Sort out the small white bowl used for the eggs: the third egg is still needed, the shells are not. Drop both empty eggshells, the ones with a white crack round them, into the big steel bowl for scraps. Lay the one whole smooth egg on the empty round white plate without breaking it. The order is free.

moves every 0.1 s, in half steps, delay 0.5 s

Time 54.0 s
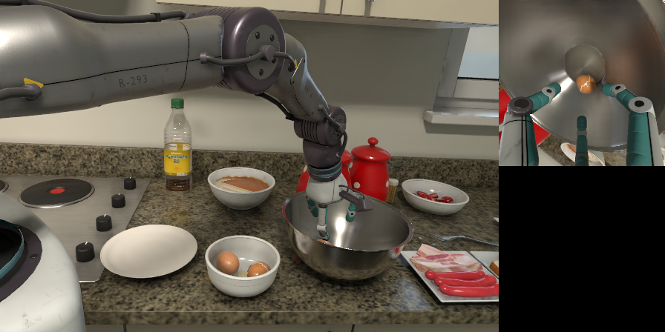C520 R545582408527592528404529495062t500462624i532518623m467519623e494500355

R411496464492498510500
R413512465493498508500
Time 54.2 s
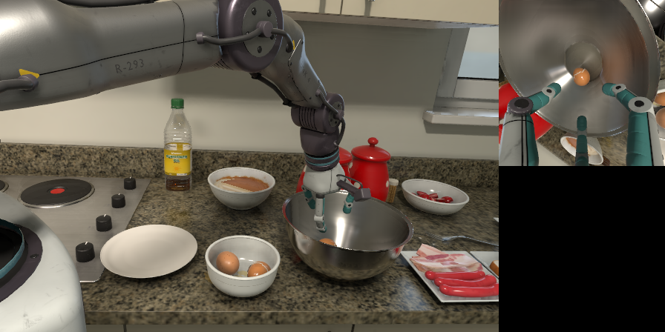C520 R541575407525593527404527494062t500462624i533519624m467519623e492492354

R417524466493498508500i501500500
R428536470493498508500
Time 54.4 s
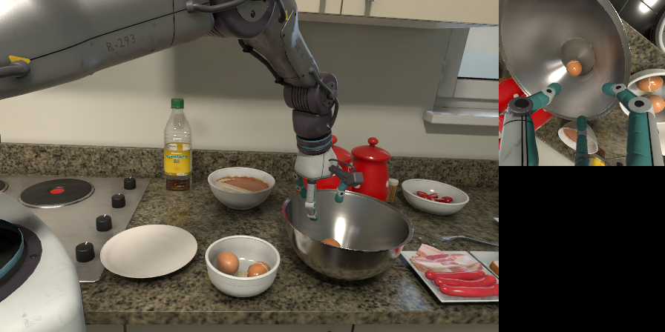C520 R534570404522594525403524492062t500462624i532519623m467519623e488483353

R439544473494498506500
R456542481
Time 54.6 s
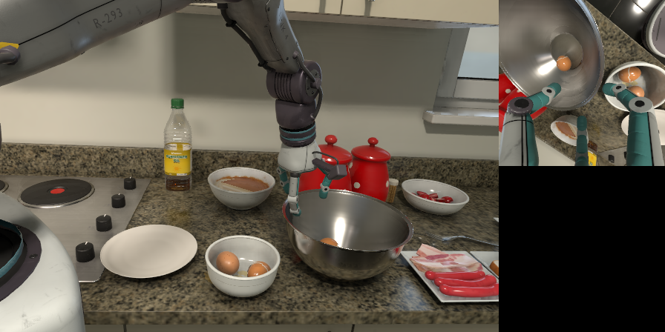C520 R525569401518596523403521490062t500462624i533519623m467519623e484477353

R471532486497498503500
R486516491
